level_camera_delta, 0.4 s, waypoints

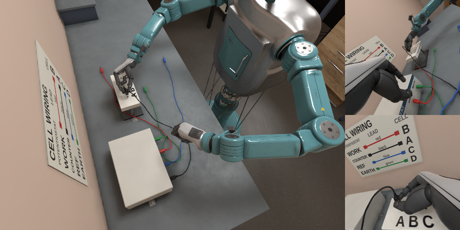R -163 680 509, 21 50 -84, -98 4 -22, 1, tips 17 35 124, 16 57 126, 6 45 63. L 65 666 290, -30 94 17, 82 34 -46, 13, tips 15 -27 125, 15 -66 125, 7 -44 74. Base. Camera 1711, 5 87 50, 100 -6 0

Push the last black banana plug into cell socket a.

R500500500500500500499t500515495i503483493m500500500 L511499509500499500499t500500500i500500500m500500500 B500500500
